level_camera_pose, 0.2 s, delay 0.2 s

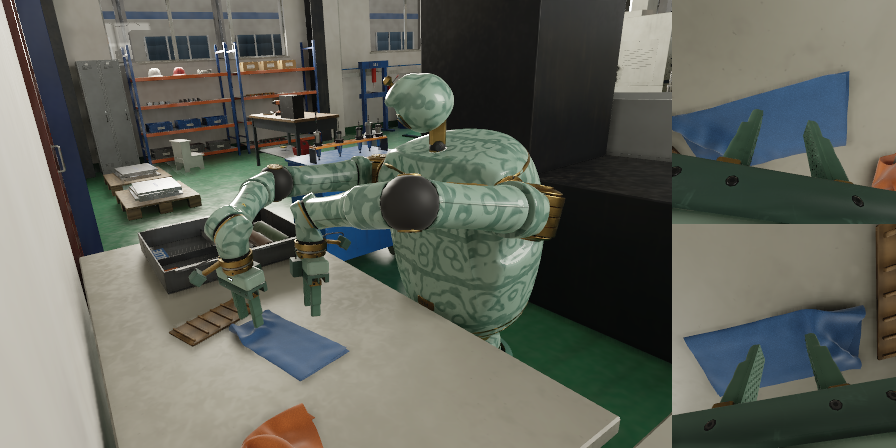R -217 483 835, 6 100 7, -72 -1 70, 45. L -85 486 872, -6 100 -7, 33 -5 -94, 45. Base. Camera 570, -2 32 95, 100 7 0
R446621459506600507428499570045 L479621468494600493533495406045 B500500500

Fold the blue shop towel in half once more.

R450620457506600507428500570045 L474621472494600493557498418045
